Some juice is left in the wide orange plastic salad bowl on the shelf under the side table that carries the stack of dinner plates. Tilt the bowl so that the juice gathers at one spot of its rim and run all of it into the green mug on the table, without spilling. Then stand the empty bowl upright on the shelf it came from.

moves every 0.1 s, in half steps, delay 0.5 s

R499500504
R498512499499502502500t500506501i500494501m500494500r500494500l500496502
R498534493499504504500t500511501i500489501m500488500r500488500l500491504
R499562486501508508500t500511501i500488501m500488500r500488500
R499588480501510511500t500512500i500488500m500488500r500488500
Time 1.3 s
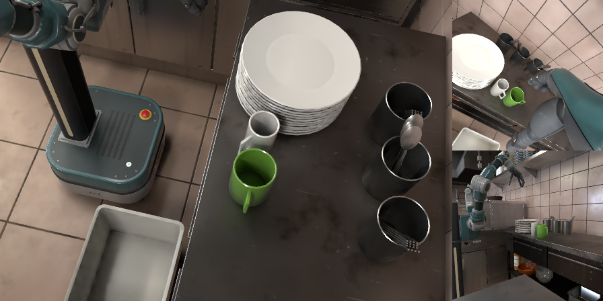C563 R490639386500600500598500478096t515488623i521606624m504606625r487607622l472604602e411650384

R497604479499510513500t500512500i500489500m500488500r500488500l501495503
R495608482499510513500t500512500i500489500m500488500r500488500l501491503
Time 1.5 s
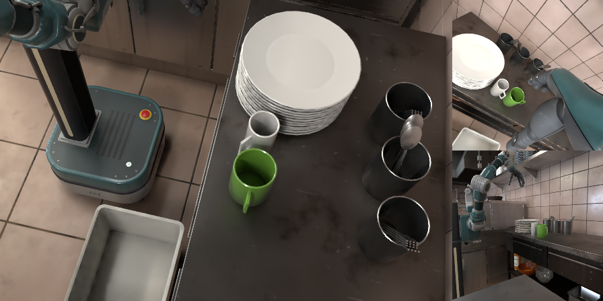C563 R490640386500600500598500478096t515488623i521605624m504606625r487607622l472604602e411650384

R489606485499508513500t500503500i500500499m500499500r500494500l500490503
R485606487499508513500t501514499i500494500m500497500r500495500l500490501
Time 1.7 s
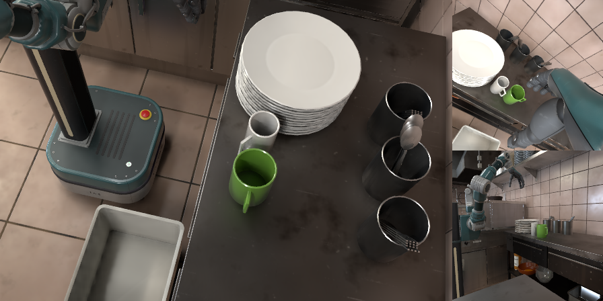C563 R490644385498600500597502476086t515496624i521597626m504598625r488598622l472598605e410651382

R481606486501506514500t500501500i500497500m500497500r500498500l500497500
R479604484502506513500t500503500i500495500m500495500r500497500l500497500
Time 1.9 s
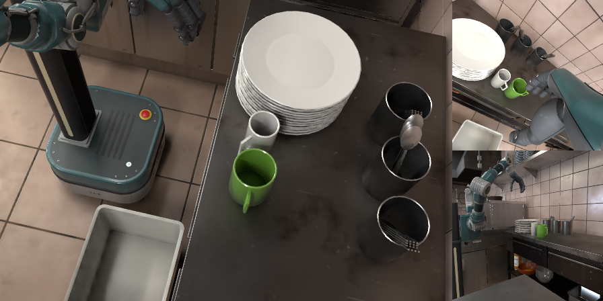C563 R490655382493600501596507473073t515503624i521590626m504591625r488591622l472596606e408655379

R478604483504506514500t500505500i500497500m500498500
R476604482504506514500t501522496i500489499m500496499
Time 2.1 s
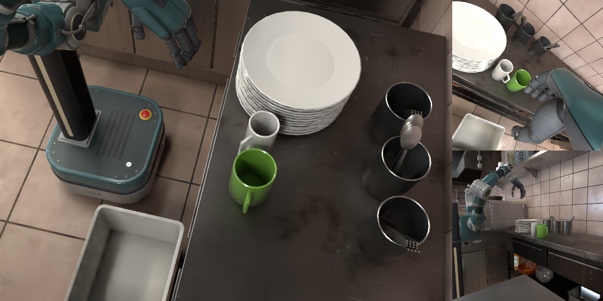C563 R489666380488599501595511469058t515510624i521583626m504583625r488583622l473590609e405660374

R476606485504506517500t499500500i500499500m500499500
R478606489504504517500i500502500m500499500e490562475
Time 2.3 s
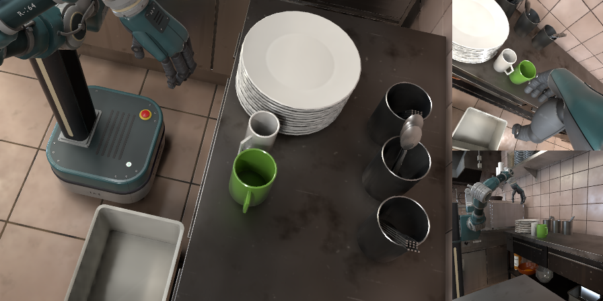C563 R487678378484599501593516467054t516515624i521583625m504584625r488582622l472583609e403665370

R481608494504500520500t499487502e489552482
R483606498504498520500e496550483
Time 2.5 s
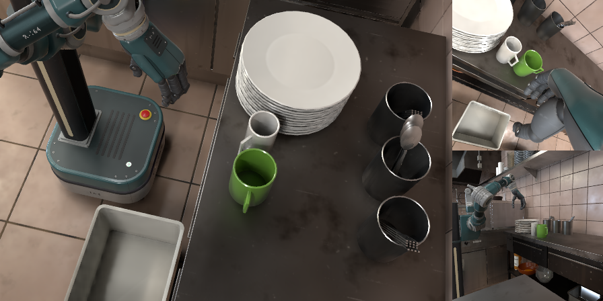C563 R485689376479598503591520465051t515514624i521580625m504581625r488580622l472583609e402672366

R485608502506494521500e502550483
R483608507506492521500e498534490
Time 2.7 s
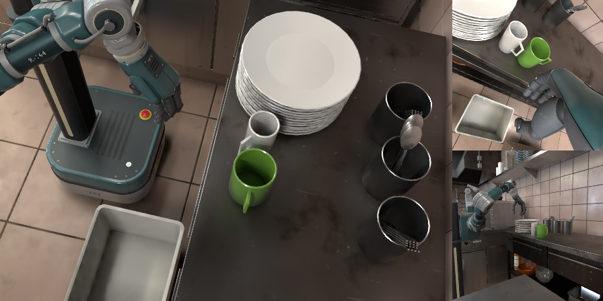C563 R482700374474596505590526464035t516526623i521574625m504579625r488580622l472582609e401680362

R482608508508490518500e487516499
R481608510512488513500e481502507
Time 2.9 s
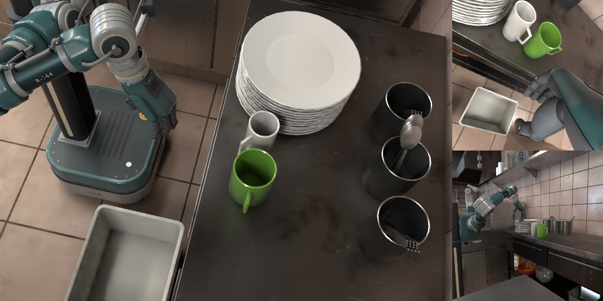C563 R480712373468594507587532463045t515518624i521578625m504579625r488580622l472582609e400686358

R481606507518488507500
R483608504520488499500
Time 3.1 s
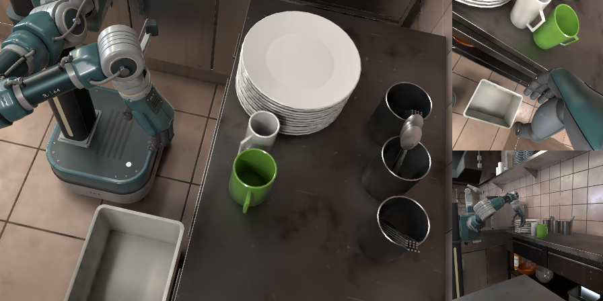C563 R477723373461592509585540465049t515515625i521579625m504579625r488580622l472582609e399692357

R486608504519490493500
R490608505517490486500
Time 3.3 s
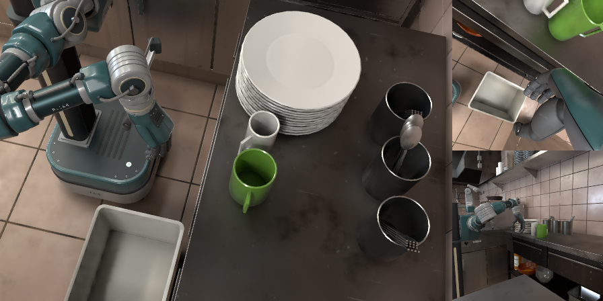C563 R475735374453588510583547469049t515515625i521579625m504579625r488580622l472582609e399696355

R495608506516488482500
R496608507514488478500
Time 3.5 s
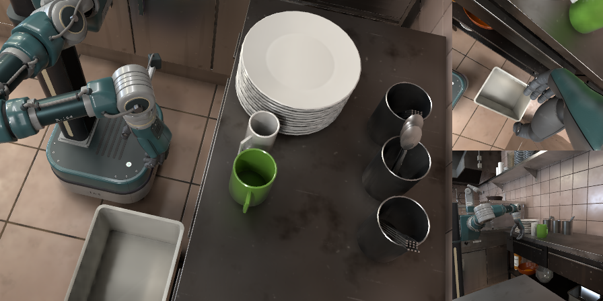C563 R473746375449585512582553476049t515515625i521579625m504579625r488580622l472582609e398696356

R496608510512490474500
R499608513509492471500
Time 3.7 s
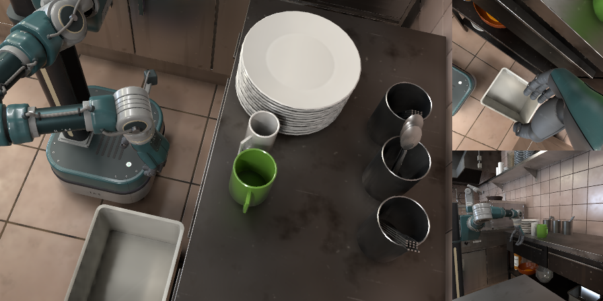C563 R472758375449584517583553483049t515515625i521579625m504579625r488580622l472582609e395695357

R500606518506490468500
R503606524504490469500
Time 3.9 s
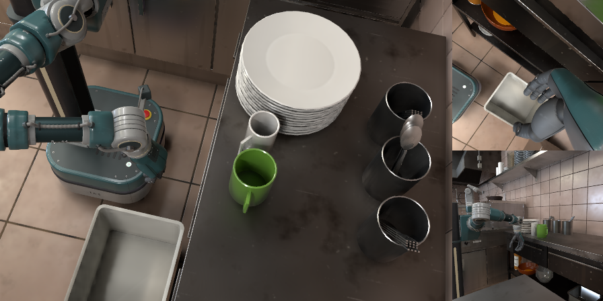C563 R471770376453586521586550490049t515515625i521579625m504579625r488580622l472582609e394695358

R505606528504492469500
R508606531504492469500
